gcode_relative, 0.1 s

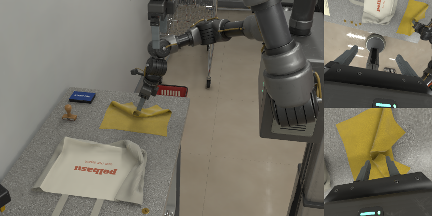R 615 -310 970, 35 4 -94, -2 -100 -5, 44. L 456 37 1465, 0 0 -100, 0 -100 0, 110. Camera 238 1149 1969, 16 -81 -56, -98 -18 -1

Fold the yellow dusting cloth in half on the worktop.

T1 G91 G1 X-9.1 Y-17.4 Z0.4 A-0.3 B1.1 C0.3 S43.7
T2 G91 G1 X0.0 Y0.1 Z0.0
